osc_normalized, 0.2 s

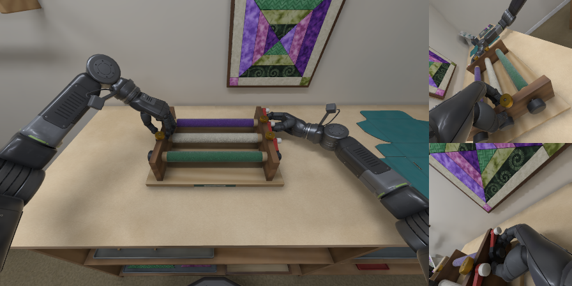R 652 -200 74, 0 99 -14, 100 -1 -9, 36, tips 14 21 124, 23 72 125, 6 72 125, -10 41 63, -21 40 58. L 554 169 106, 0 -1 -100, -2 100 -1, 11, tips 15 -36 123, 24 -62 127, 7 -63 126, -10 -43 56, -22 -42 50. Base. Head 0 36. Camera 155 -3 461, 71 0 -71, 0 -100 0

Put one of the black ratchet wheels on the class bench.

[-0.001, -0.011, -0.001, 0.000, 0.000, 0.000, 0.59, 0.003, 0.026, -0.013, -0.001, -0.012, -0.004, 0.000, -0.021, -0.009, 0.000, 0.000, -0.016, -0.001, -0.003, -0.009, 0.000, 0.000, 0.000, 0.000, 0.000, 0.000, 0.99, 0.001, -0.007, -0.007, -0.002, 0.008, -0.006, 0.002, -0.018, 0.009, 0.000, 0.000, 0.000, 0.000, 0.000, 0.000, 0.000, 0.000, 0.000, 0.000, 0.000]
